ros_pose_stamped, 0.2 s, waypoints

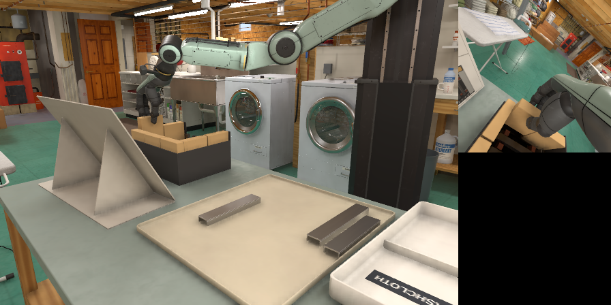R 379 -746 162, -1 -3 -100, -32 -95 3, 19, tips 19 37 148, 30 74 150, 8 75 150, -14 52 67. Base. Camera 1277 37 370, -85 -45 -28, -46 89 -2
pose: {position: {x: 0.3786, y: -0.7455, z: 0.1616}, orientation: {x: 0.986, y: -0.163, z: -0.004, w: 0.015}}
gripper: {position: 0.0187}
thumb: {thumb_x: 0.0185, thumb_y: 0.0367, thumb_z: 0.1484}
index: {index_x: 0.0304, index_y: 0.0744, index_z: 0.1498}
middle: {middle_x: 0.0078, middle_y: 0.0747, middle_z: 0.1499}
ring: {ring_x: -0.0143, ring_y: 0.0522, ring_z: 0.0671}
base: {forward: 0.0000, left: 0.0000, turn_left: 0.000}

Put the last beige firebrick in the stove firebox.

pose: {position: {x: 0.3777, y: -0.7453, z: 0.1350}, orientation: {x: 0.986, y: -0.166, z: 0.000, w: 0.014}}
gripper: {position: 0.0050}
thumb: {thumb_x: 0.0225, thumb_y: 0.0667, thumb_z: 0.1374}
index: {index_x: 0.0281, index_y: 0.0589, index_z: 0.1441}
middle: {middle_x: 0.0071, middle_y: 0.0580, middle_z: 0.1427}
ring: {ring_x: -0.0138, ring_y: 0.0514, ring_z: 0.0674}
base: {forward: 0.0007, left: 0.0000, turn_left: 0.000}
